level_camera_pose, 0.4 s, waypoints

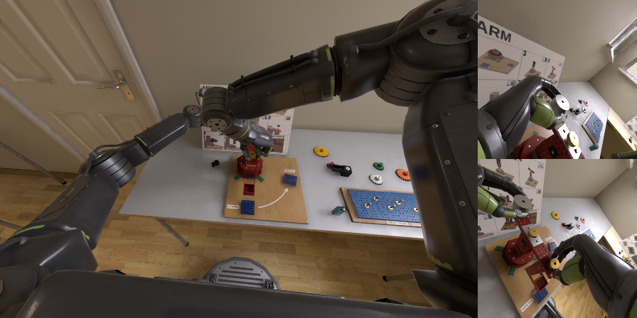R 44 378 329, -2 100 -2, 91 3 42, 16, tips 9 31 124, 24 63 125, 7 62 125, -10 42 58, -22 41 53. L 55 375 492, 88 24 -41, -42 0 -91, 32, tips 15 -23 124, 24 -70 124, 6 -70 125, -10 -43 56, -22 -42 51. Base. Head 5 50. Camera 1395, 0 77 64, 100 0 0
R511594332498600498591503542016t500500500i500500500m500500500r500500500l500500500 L514594373588524459458500409032t500500500i500500500m500500500r500500500l500500500 B500500500 E500500

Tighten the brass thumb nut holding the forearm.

R511595333497600498589504545022t500496500i500504500m500504500r500500499 L514594373588524459458500409017t501479494i499509498m500508498l501501501 E499500
